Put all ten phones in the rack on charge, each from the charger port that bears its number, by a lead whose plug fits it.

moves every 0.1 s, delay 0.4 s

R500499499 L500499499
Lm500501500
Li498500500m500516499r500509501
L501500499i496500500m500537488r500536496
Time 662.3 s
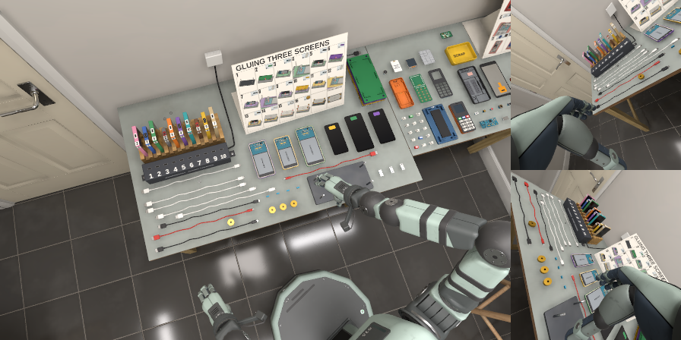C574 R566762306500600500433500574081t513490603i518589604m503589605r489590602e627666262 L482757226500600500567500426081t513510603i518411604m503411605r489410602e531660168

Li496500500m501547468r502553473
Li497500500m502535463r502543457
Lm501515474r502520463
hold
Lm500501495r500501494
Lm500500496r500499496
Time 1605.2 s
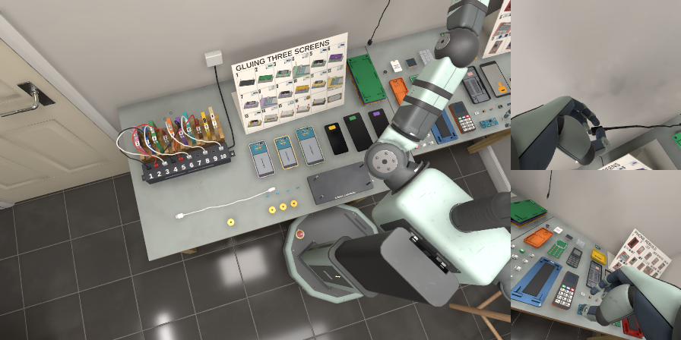C574 R724763372483598500507501600011t512523604i513556605m505536562r492534555e714678289 L610698457483598488557500418001t515472590i515452591m505464557r492465550e621668373

hold
hold
hold
L499499497t499498499
hold
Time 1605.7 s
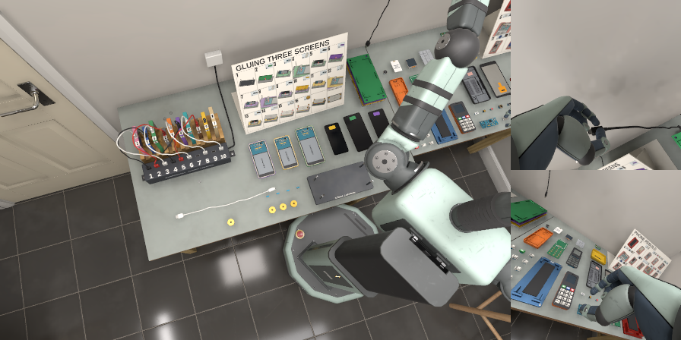C574 R724763372483598500507501600011t512523604i513556605m505536562r492534555e714678289 L610698457483598488557500418001t515472590i515452591m505464557r492465550e621668373

hold
hold
hold
hold
hold
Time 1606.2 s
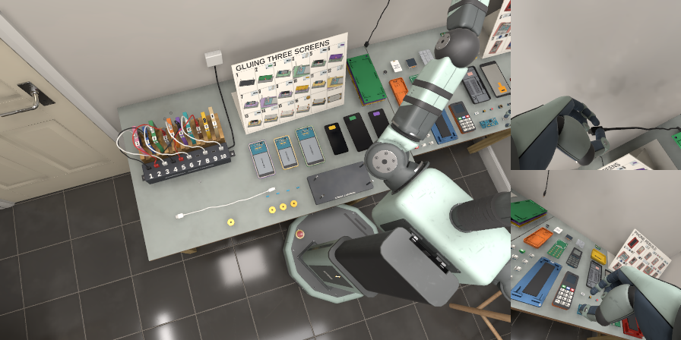C574 R724763372483598500507501600011t512523604i513556605m505536562r492534555e714678289 L610698457483598488557500418001t514472590i515452591m505464557r492465550e621668373

hold
hold
hold
hold
hold
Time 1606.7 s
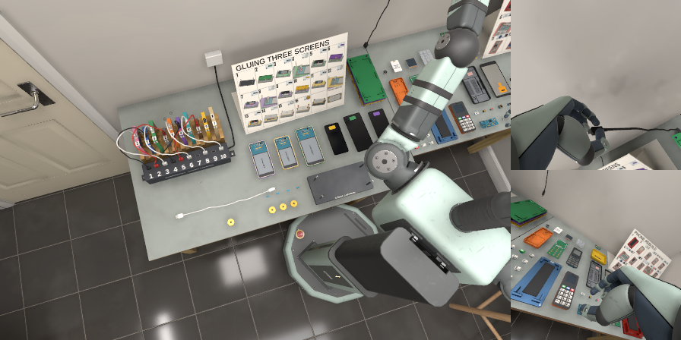C574 R724763372483598500507501600011t512523604i513556605m505536562r492534555e714678289 L610698457483598488557500418001t514472590i515452591m505464557r492465550e621668373

hold
hold
hold
hold
hold
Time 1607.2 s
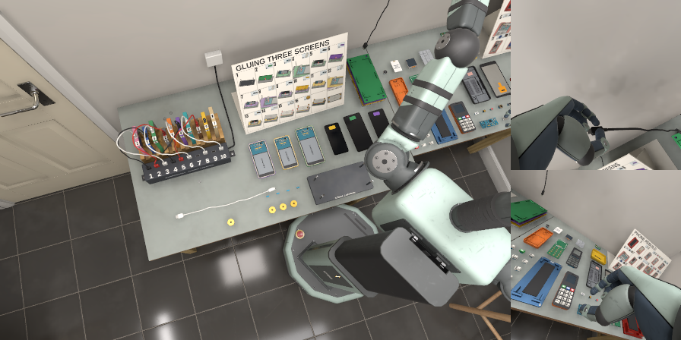C574 R724763372483598500507501600011t512523604i513556605m505536562r492534555e714678289 L610698457483598488557500418001t514472590i515452591m505464557r492465550e621668373

R501499494 L501499495500502500500
R502498489500501499500 L503499492500504500500
R504497483500502499500 L506499489500506500500
R506496478500502499500 L508499486500508500500
R508497474500502499500 L510499484500510500500
R508497472500503498500 L511499483500511500500
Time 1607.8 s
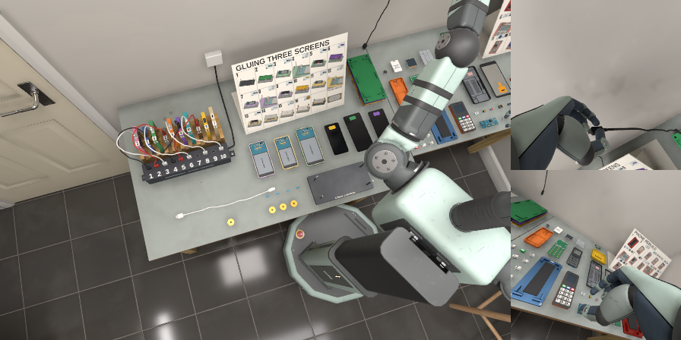C574 R724763371483598500507501600011t512523604i513556605m505536562r492534555e714677289 L611698457483598489556500417001t514472590i515452591m505464557r492465550e621667372

R508496472500503498500 L511499483500511500500
R508496473500503498500 L511499484500511500500
R508496474499503499500 L511499484500511500500
R508496473499503499500 L511500484500511500500
R508496473500503498500 L511499484500511500500
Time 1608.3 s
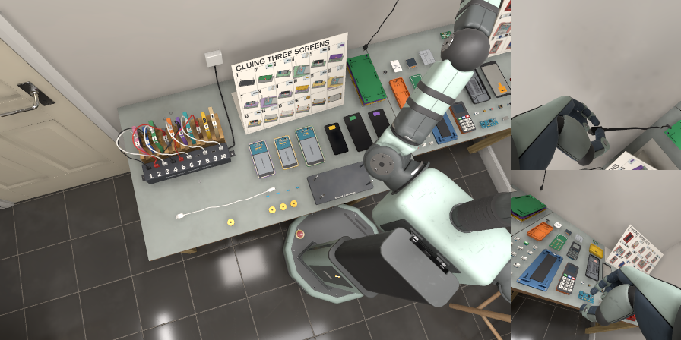C574 R728762360485599501511501599011t512523604i513556605m505536562r492534555e715671282 L616698450481598491542500409001t514472590i515452591m505464557r492465550e618657364

R508496473500503498500 L511499483500511499500
R508496473499503499500 L511499484500511499500
R509496472499502499500 L511500485500511500500
R509497472500502498500 L511500485500511500500
R509497473500503498500 L512499484500511500500
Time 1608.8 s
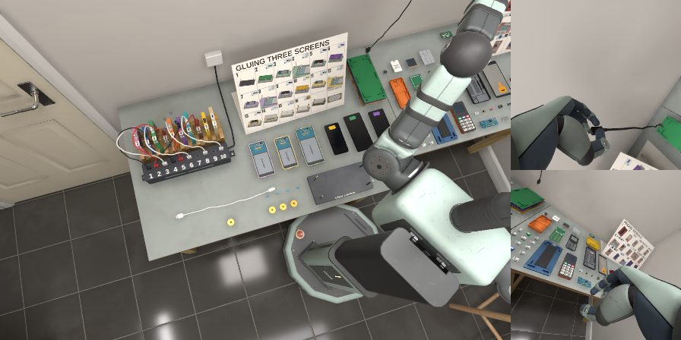C574 R732760346488599501517500599011t512523604i513556605m505536562r492534555e716665273 L622698443479598495523500403001t514472590i515452591m505464557r492465550e612649356

R508496473500503498500 L510499484500511500500
R507495473499503498500 L510500484500511500500
R506496473499503499500 L510500484500511499500
R506496473500503499500 L511500485500511499500
R508497473500503498500 L511500485499511500500
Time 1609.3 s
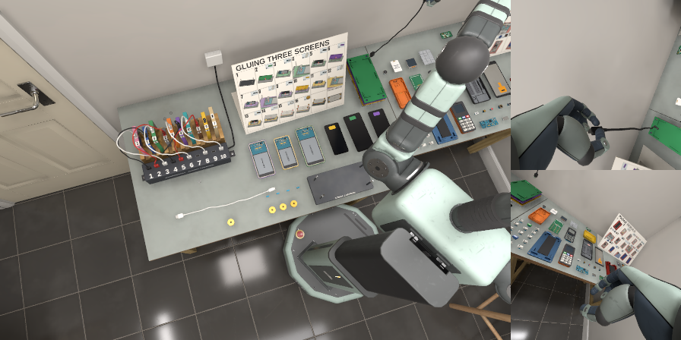C574 R738758333491600501522500598011t512523604i513556605m505536562r492534555e717660264 L628698436479598500503500400001t514472590i515452591m505464557r492465550e606644349

R509497473499503498500 L511499484500511500500
R508497474499503499500 L511500485500511500500e489499497
R507496474500502498500 L512501485500511500500e477505515
R507495473500502498500 L511501485500511500500e470511529
R508494473499503498500 L509500485499511500500e473511527
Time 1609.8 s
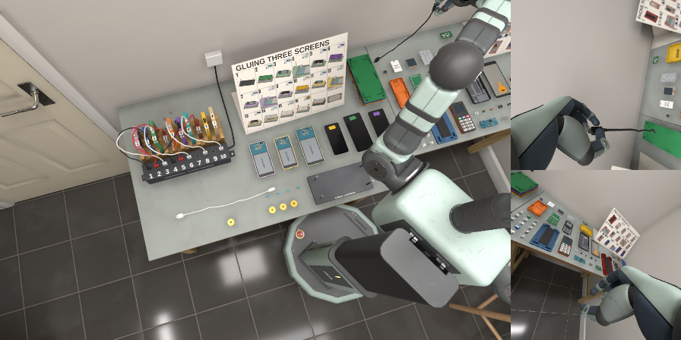C574 R742757319494600501527500596011t512523604i513556605m505536562r492534555e716657254 L634699428479598503483500401001t514472590i515452591m505464557r492465550e600641344

R508495473499503499500 L509500485499511500500e482509518
R508496473500503499500 L510499484500511500500e487507513
R507498474500503498500 L510499485500510500500t501498499e490507510
R506498477 L509498487500509500500e493505508
R504498483499502499500 L507499490500507500500
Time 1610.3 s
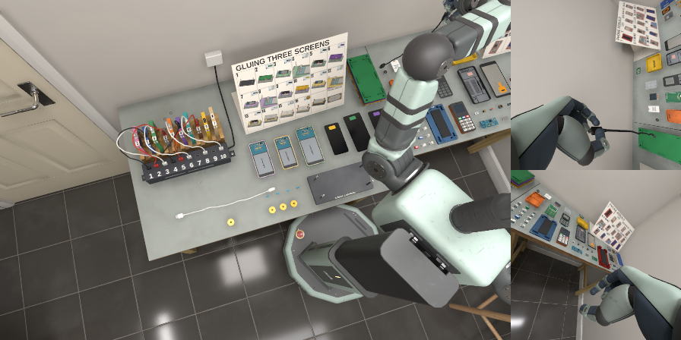C574 R746754306497600501531500595011t512523604i513556605m505536562r492534555e715654244 L640699421480598507464500407001t514472590i515452591m505464557r492465550e588643350

R502498488 L504499493500505500500
R501498493 L501500496
hold
hold
hold
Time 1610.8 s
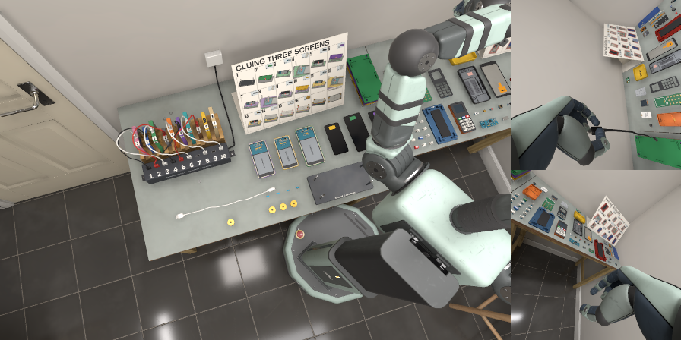C574 R750754295499600500535500594011t512523604i513556605m505536562r492534555e713653235 L645698415482598511449500414001t515472590i515452591m505464557r492465550e583646355

hold
hold
R500500499 L499499501
hold
hold
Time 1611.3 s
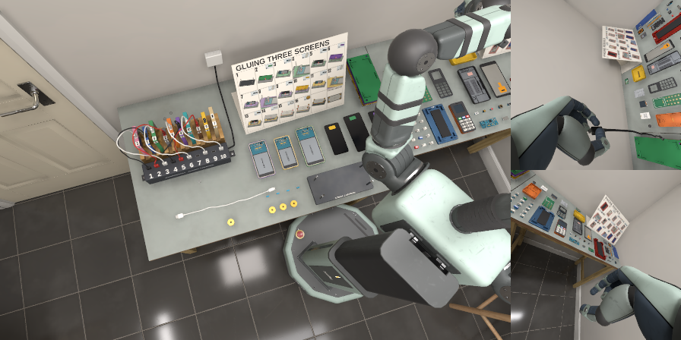C574 R750753293499600500535500593011t512523604i513556605m505536562r492534555e713653234 L645699414482598511448500414001t515472590i515452591m505464557r492465550e582646355

hold
hold
hold
hold
hold
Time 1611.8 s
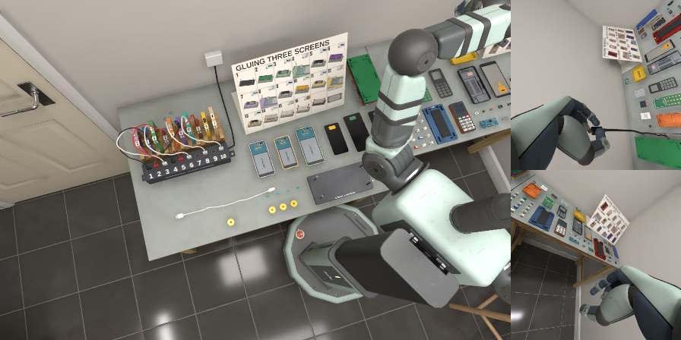C574 R751753293499600500535500593011t512523604i513556605m505536562r492534555e713653234 L645698415482598511449500414001t515472590i515452591m505464557r492465550e583646355

hold
hold
hold
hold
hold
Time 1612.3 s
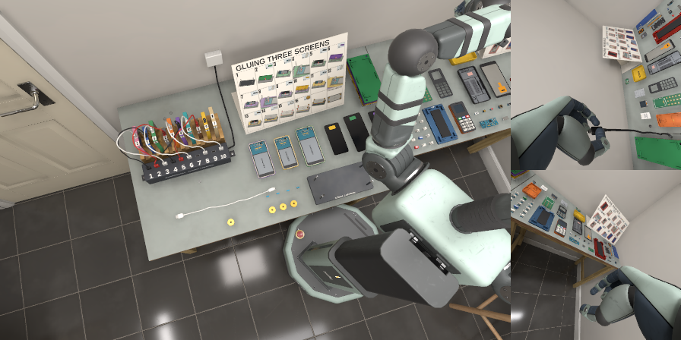C574 R751753293499600500535500593011t512523604i513556605m505536562r492534555e713653234 L645698415482598511448500414001t515472590i515452591m505464557r492465550e583646355

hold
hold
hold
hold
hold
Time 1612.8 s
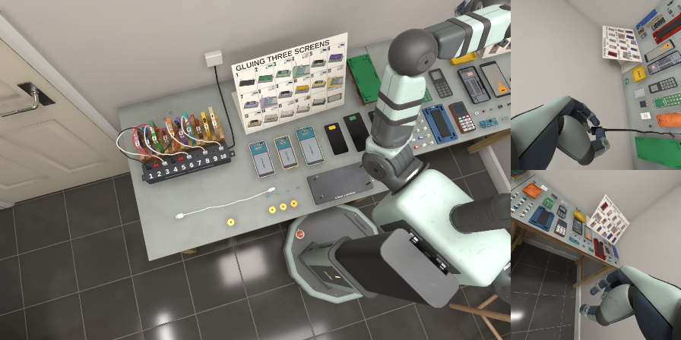C574 R751753293499600500535500593011t512523604i513556605m505536562r492534555e713653234 L645698415482598511448500414001t515472590i515452591m505464557r492465550e583646355

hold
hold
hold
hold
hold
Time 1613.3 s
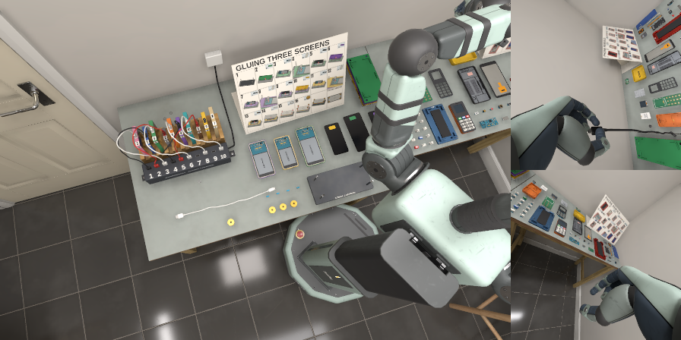C574 R751753293499600500535500593011t512523604i513556605m505536562r492534555e713653234 L645698415482598511448500414001t515472590i515452591m505464557r492465550e583646355

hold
B500500501
B496499507
B488498518
B479496532
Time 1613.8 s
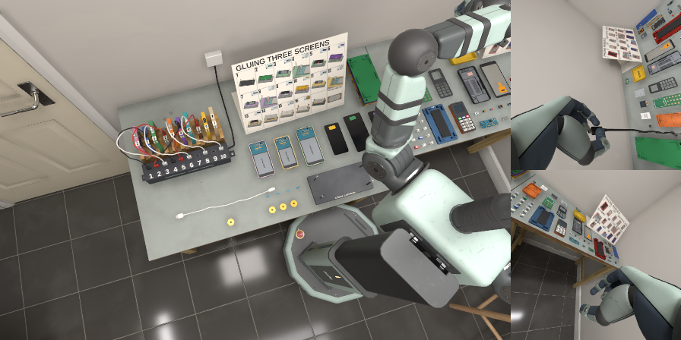C574 R751753293499600500535500593011t512523604i513556605m505536562r492534555e713653234 L645698415482598511448500414001t515472590i515452591m505464557r492465550e583646355

B472494545
R496497497501500499500 B465491556
B459490565
L500500499 B454488572
B451487578
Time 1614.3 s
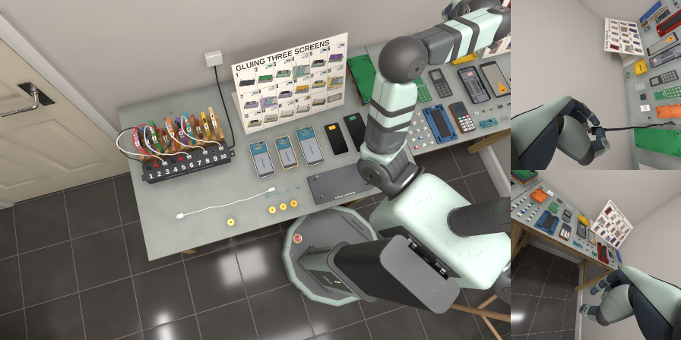C574 R744754299499600500528500596011t512523604i513556605m505536562r492534555e711653236 L629699411481598509456500410001t515472590i515452591m505464557r492465550e571646345

B451487579
B451488579
B453488576
B456489570
B460490563
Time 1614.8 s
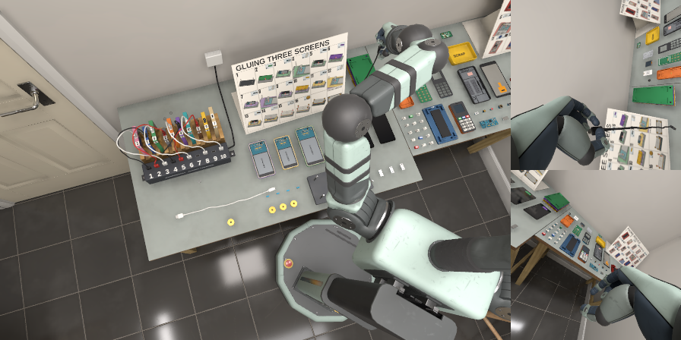C574 R723753308500600500505500600011t512523604i513556605m505536562r492534555e707653239 L585699391480598504478500403001t515472590i515452591m505464557r492465550e547646318

B467492553
B474494542
B482496529
B491498515
B498502508
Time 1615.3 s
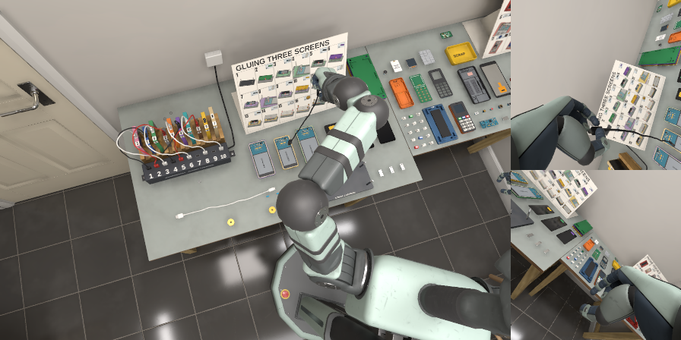C574 R697753312500600500478499598011t512523604i513556605m505536562r492534555e699653243 L542698355479598499505500400001t515471590i515452591m505464557r492465550e524646271

B500511510
B500523520
B500535531
B500546542
B499554550
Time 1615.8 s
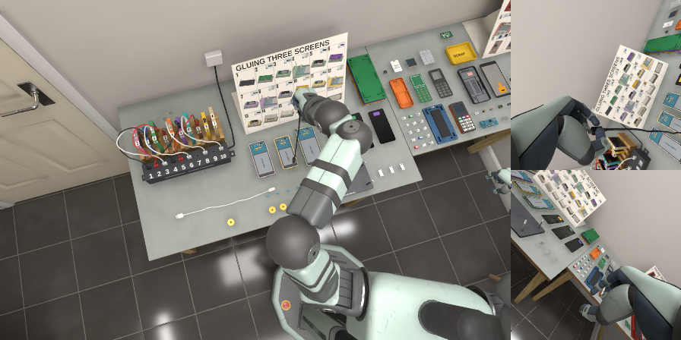C574 R690754314499600500471500596011t512523604i513556605m505536562r492534555e696653245 L533698347479598498511500401001t515471590i515452591m505464557r492465550e519646261

B499560555
B499563558
B499565559
B498564559
B498561557
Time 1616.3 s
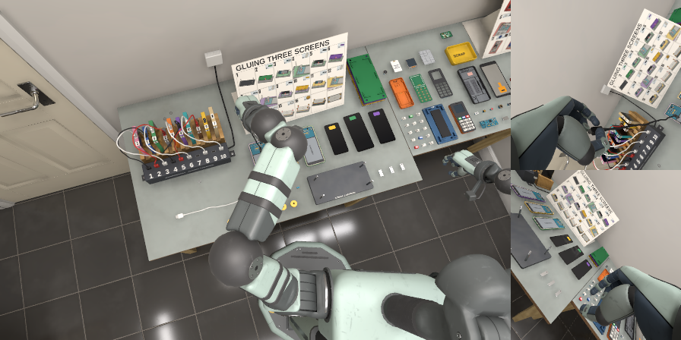C574 R649753330500600500457500590011t512523604i513556605m505536562r492534555e666653261 L488699338480598494526500404001t515471590i515452591m505464557r492465550e488646251

B499556552
B499549545
B500540536
B500528526
B500517516
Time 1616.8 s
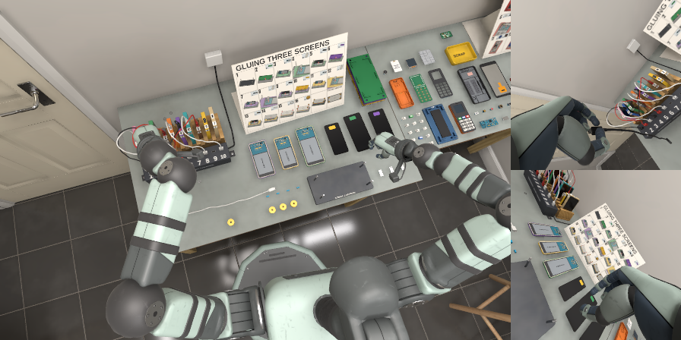C574 R597753339500600500441500581011t512523604i513556605m505536562r492534555e631653274 L438699317481598491544500410001t515471590i515452591m505464557r492465550e458646234

hold
hold
hold
hold
hold
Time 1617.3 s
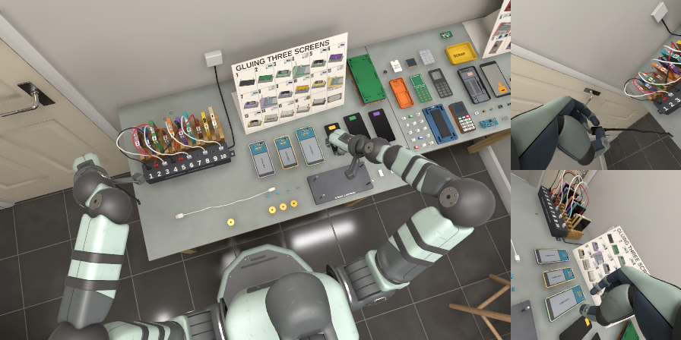C574 R568753341500600500433500574011t512523604i513556605m505536562r492534555e605653280 L412699302483598489553500415001t515471590i515452591m505464557r492465550e438646220

hold
hold
hold
hold
hold
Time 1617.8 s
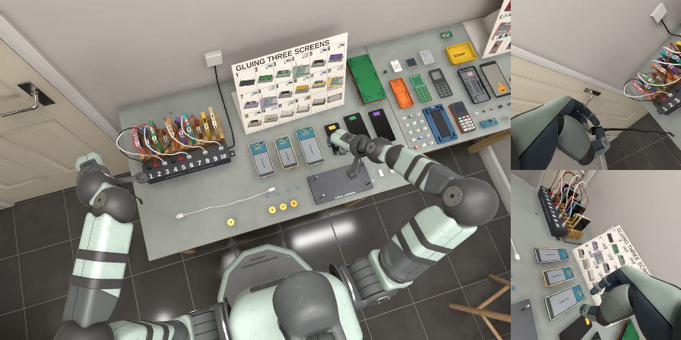C574 R569753341499600500433500574011t512523604i513556605m505536562r492534555e605653280 L413699303482598489553500415001t515471590i515452591m505464557r492465550e438646219

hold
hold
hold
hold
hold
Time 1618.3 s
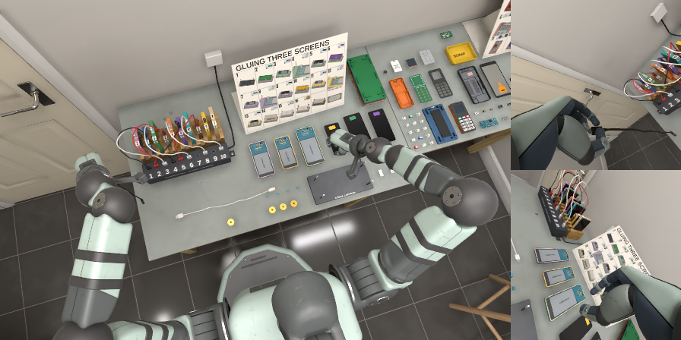C574 R569754341499600500433500574011t512523604i513556605m505536562r492534555e605653280 L413699303482598489553500415001t515471590i515452591m505464557r492465550e438646219

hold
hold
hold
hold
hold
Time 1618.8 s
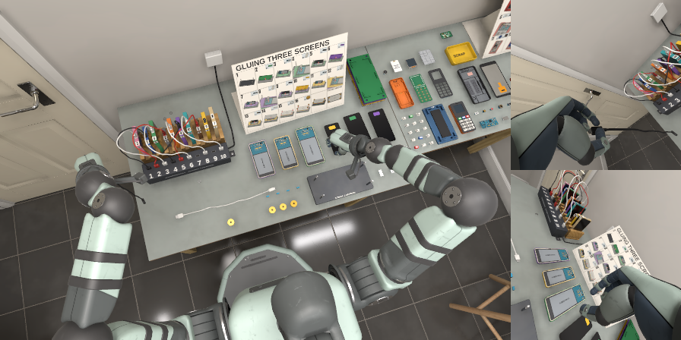C574 R569753341499600500433500574011t512523604i513556605m505536562r492534555e605653280 L413699303482598489553500415001t515471590i515452591m505464557r492465550e438646219

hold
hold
R500503499e499504501 L500503499e500504502
R500510499e499511501 L500510499e500511502
R500518499e500519502 L500519499e500519502
R500524499e500524503 L500525499e499522502
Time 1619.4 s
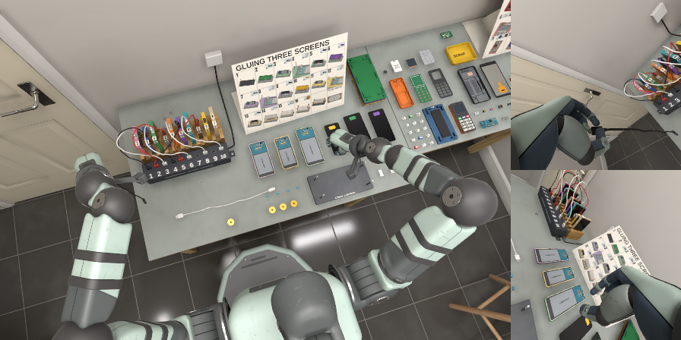C574 R569753341499600500433500574011t512523604i513556605m505536562r492534555e605653280 L413699303482598489553500415001t515471590i515452591m505464557r492465550e438646219

R500527499e500526505 L500527498e498524502
R500524499e500524503 L500524498e499523501
R500521499e499522501 L500521499e500522502
R500520498e499522501 L500521498e501522502
R500518498e499521499 L501518498e502521502
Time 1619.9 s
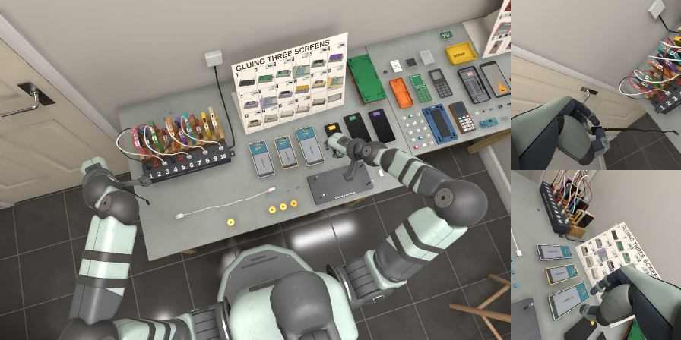C574 R569764341499600500433500574011t512523604i513556605m505536562r492534555e605663281 L413709303482598489553500415001t515471590i515452591m505464557r492465550e437655220

R500511499e499516497 L501511499e503517502
hold
hold
hold
hold
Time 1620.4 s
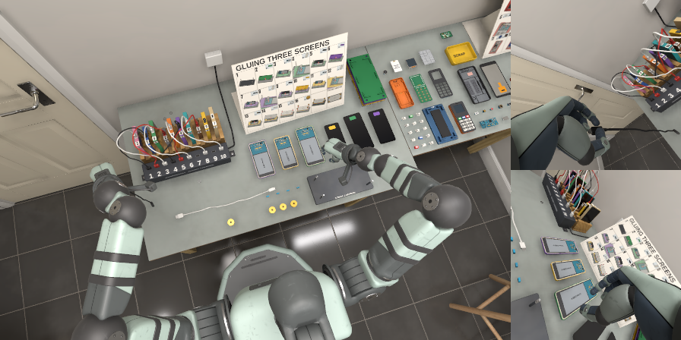C574 R569774341499600500433500574011t512523604i513556605m505536562r492534555e605673280 L413719303482598489553500415001t515471590i515452591m505464557r492465550e438666219

hold
L502504499
L505509500
L511513502500501500500
L516515503500502501500
L521516504500504501500
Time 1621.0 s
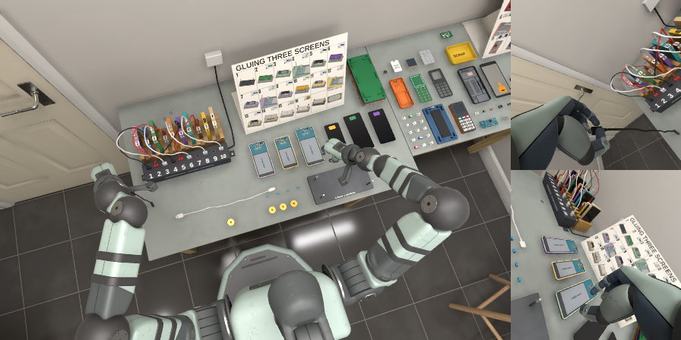C574 R569773341499600500433500574011t512523604i513556605m505536562r492534555e605673280 L413719303482598489553500415001t515471590i515452591m505464557r492465550e438666220

L524517505500504502500
L526517506499504502500
L527516507499504501500
L526516507500504501500
L525516506500504501500
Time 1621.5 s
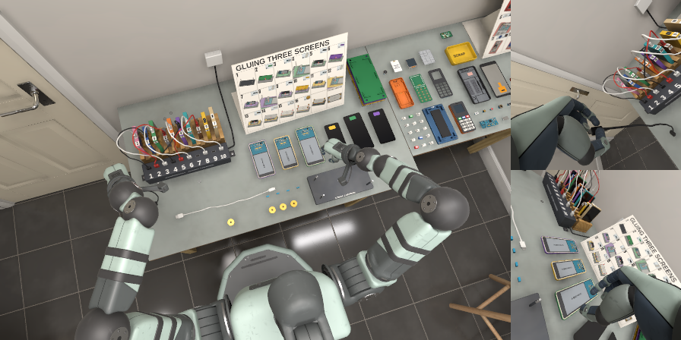C574 R569773341499600500433500574011t512523604i513556605m505536562r492534555e605673280 L420726305481598489549500413001t515471590i515452591m505464557r492465550e438666222

L524516506499503501500
L525517506499503501500
L524518505500503501500
L523518505500503501500
L523519505500503501500
